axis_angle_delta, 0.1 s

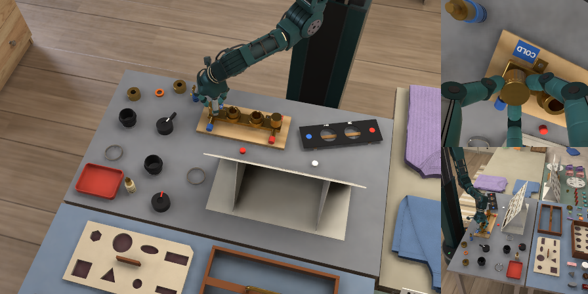R 382 -233 72, 0 0 -100, -9 100 0, 30, tips 0 -23 152, 21 12 152, -20 11 152. Base. Camera 1197 227 1321, -46 -25 -85, -43 90 -3

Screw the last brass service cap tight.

position: 0.1 0.1 0.1; rotation: 0.03 0.03 -1.00 12.5; gripper: 1.5; thumb: 0.0 1.3 -0.5; index: -1.6 -1.0 -0.8; middle: 1.5 -0.9 -0.8
base: 0.0 0.0 0.0
